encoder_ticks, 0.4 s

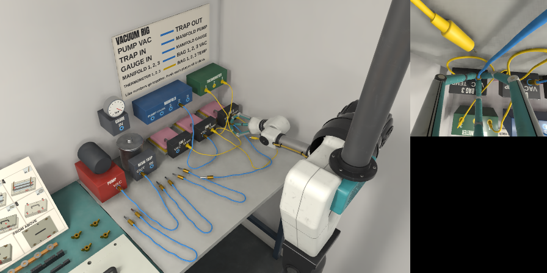R joints 3 35 -5 78 26 -18 -55, 668 -549 32, 88 -9 -46, 29 88 38, 10, tips 0 -12 197, 10 6 198, -9 5 198. Torso joints 533. Base. Camera -149 555 1101, 51 -57 -64, -74 -67 0
2081,2443,1989,2935,2346,1847,1425,10,0,-12,197,10,6,198,-9,5,198,533,0,0,2048

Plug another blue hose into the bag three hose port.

2087,2446,1985,2929,2349,1846,1425,29,0,13,187,-23,-13,180,23,-13,180,533,0,0,2048
